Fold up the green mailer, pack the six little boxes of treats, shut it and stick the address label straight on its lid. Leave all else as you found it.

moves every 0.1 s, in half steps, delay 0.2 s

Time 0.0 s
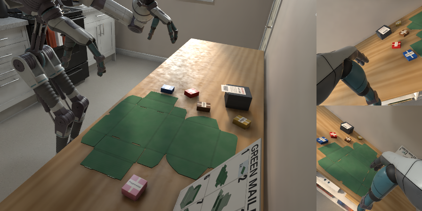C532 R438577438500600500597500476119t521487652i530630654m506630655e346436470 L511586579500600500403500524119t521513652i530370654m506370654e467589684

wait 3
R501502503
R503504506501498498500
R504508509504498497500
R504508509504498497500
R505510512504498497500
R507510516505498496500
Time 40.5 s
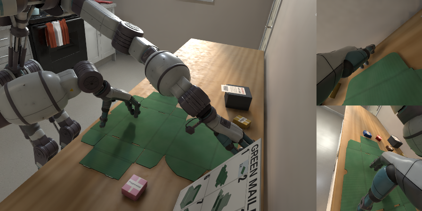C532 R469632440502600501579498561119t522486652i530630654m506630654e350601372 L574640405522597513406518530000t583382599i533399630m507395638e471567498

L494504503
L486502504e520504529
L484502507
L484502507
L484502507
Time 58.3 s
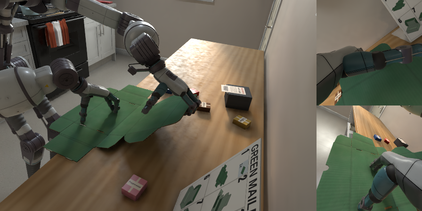C532 R446634449501600503579497561119t522488652i530630654m506630654e326602383 L521608426514599499410513541074t650492572i533399630m507395638e469563553

L456442522498500495500e511478529
Rt500500499 L453446524498500495500
Rt500501501 L448448524498500495500
Rt500502502 L445450525498500495500
L443456525498500495500e505484523
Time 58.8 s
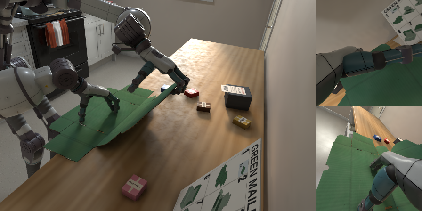C532 R446634449501600503579497561119t522486650i530630654m506630654e326603382 L509592432520598496411519541075t650492572i533398630m507395638e472559561

Rt500501501 L442460527498500495500
Rt500499500 L439464528498500495500
R498510499m499499501 L441472525499500497500e503492515
L465484515
L488496505
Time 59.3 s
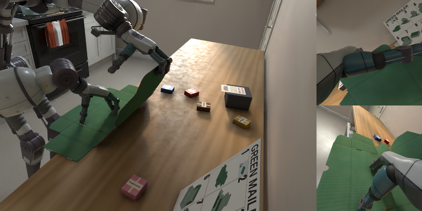C532 R446634449501600503579497561119t521487652i530630654m506630654e326602383 L493581439525596493412526540075t650492572i533398630m507395638e473556567

L500504500502500501500
hold
L498500504
R499508502489500499500 L479494521501504503500
R496508503482500492500m500499500 L463488539503506504500
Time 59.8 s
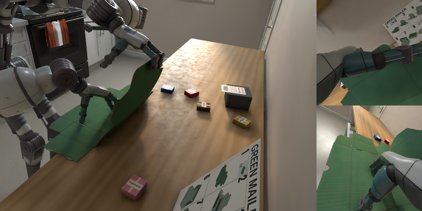C532 R446634449501600503579497561119t521486652i530630654m505630655e326602382 L490579441526596494412526540075t650492572i533398630m507395638e473556568

R495508504476500489500 L457482545503508504500e504492539
R496506503476500489500 L458482543502508505500
R496506503477500487500 L458484539503508506500
R496506503477500487500 L459488537504508505500
R496506503477500487500i499500500 L458490534504508505500e502492529
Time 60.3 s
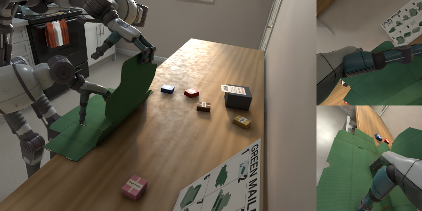C532 R445634450513598485579499562119t522486652i530630654m506631654e324603383 L479575452522597494414522547075t650492572i533398630m507395638e474555577

R498506504479500488500 L459494537503508506500
R499506502485500494500 L458496539503508506500
L458496539503506506500
R502508496496502503500m500501500 L459500537503508506500e499496527
L460504535504508505500
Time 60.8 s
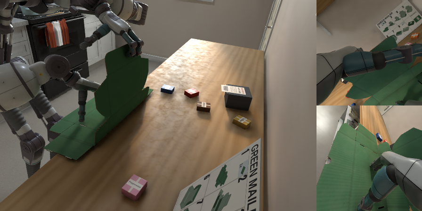C532 R445634450523594473578499563119t522486652i530630653m506630655e323604384 L468573461518598494417518553075t650492572i533398630m507395638e474555585

L459506537504508505500
Ri500498501 L459506537504508505500
L459510537504508505500e494500527
L459512532503508506500
L457512529503508506500
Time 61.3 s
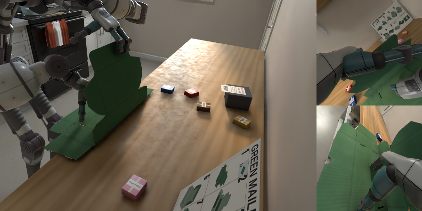C532 R445634450523594473578499563119t522486652i530631653m506630655e323605384 L457574471514599496421514560075t650492572i533398630m507395638e473555592

L456516526504506505500
L457518524504508505500
L462520520504508505500
Ri500497501 L475512512e500500504
L491504504
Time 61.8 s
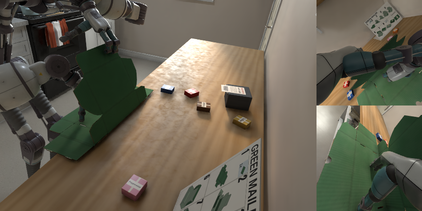C532 R445634450523594473578499563119t522486652i530631653m506630655e323604384 L445578479510599498425509566075t650492572i533398630m507395638e471558596

hold
L503502499
L503502499502500501500
Ri499496501
hold
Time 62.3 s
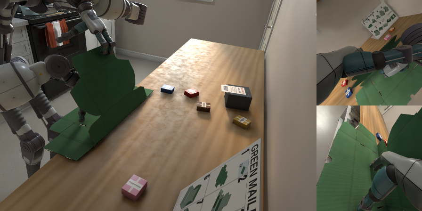C532 R445634450522594473578499562119t522486652i530631653m506630655e323604384 L443579480509600499426508566075t650492572i533398630m507395638e472557596

hold
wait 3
Ri500495501
hold
hold
Ri500493502
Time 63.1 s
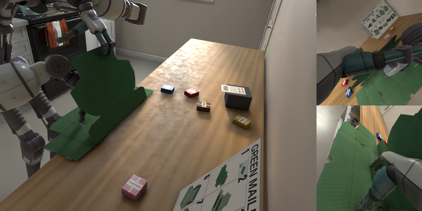C532 R445634450522594473578499562119t522486652i530630653m506630655e323604384 L443579480509600499426507566075t650492572i533398630m507395638e472557596

Ri500491503
Ri500489504
Ri500488503
hold
hold
Ri500492502
